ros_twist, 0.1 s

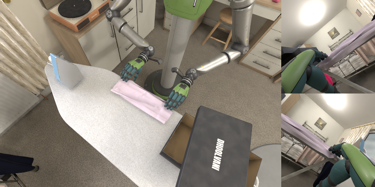R 523 -95 844, 76 -8 -64, 64 -7 77, 96, tips 15 -12 123, 21 107 124, 4 108 125, -13 107 121, -28 104 102. L 554 175 844, 77 -8 -63, -63 5 -78, 96, tips 15 12 123, 21 -106 124, 4 -107 125, -13 -107 122, -28 -104 102. Camera 900 217 1588, -39 -25 -89, -51 86 -2

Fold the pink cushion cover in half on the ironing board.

right_twist: {linear: {x: 0.000, y: 0.000, z: 0.000}, angular: {x: -0.01, y: 0.04, z: 0.00}}
right_gripper: {position: 0.096}
right_thumb: {thumb_x: 0.000, thumb_y: 0.000, thumb_z: 0.000}
right_index: {index_x: 0.000, index_y: 0.000, index_z: 0.000}
right_middle: {middle_x: 0.000, middle_y: -0.014, middle_z: 0.003}
right_ring: {ring_x: 0.000, ring_y: 0.000, ring_z: 0.000}
right_little: {little_x: 0.000, little_y: 0.000, little_z: 0.000}
left_twist: {linear: {x: 0.000, y: 0.000, z: 0.000}, angular: {x: 0.00, y: 0.00, z: 0.00}}
left_gripper: {position: 0.096}
left_thumb: {thumb_x: 0.000, thumb_y: 0.000, thumb_z: 0.000}
left_index: {index_x: 0.000, index_y: 0.000, index_z: 0.000}
left_middle: {middle_x: 0.010, middle_y: 0.005, middle_z: -0.001}
left_ring: {ring_x: 0.000, ring_y: 0.000, ring_z: 0.000}
left_little: {little_x: 0.000, little_y: 0.000, little_z: 0.000}
